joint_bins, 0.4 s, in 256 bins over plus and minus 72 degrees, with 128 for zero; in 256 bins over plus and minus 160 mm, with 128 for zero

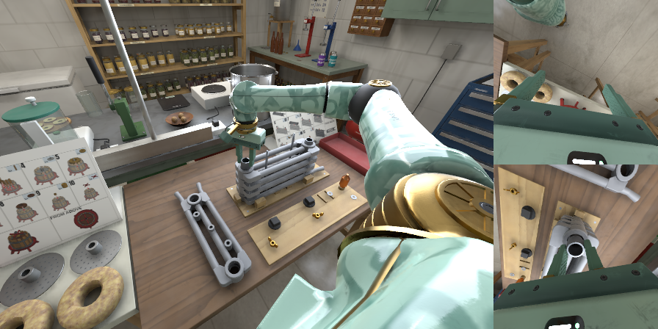R joints 101 69 -98 96 122 -102 131, 480 -413 178, 0 0 -100, 95 31 0, 32. L joints -16 82 48 134 161 -146 101, 298 399 289, -1 -1 -100, -1 100 -1, 110. Torso joints 307. Base. Head -46 40. Camera 137 -61 579, 53 -55 -65, -72 -69 0

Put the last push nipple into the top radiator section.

125 128 128 127 125 133 125 106 128 128 128 128 128 128 128 255 128 128 128 128 128 128
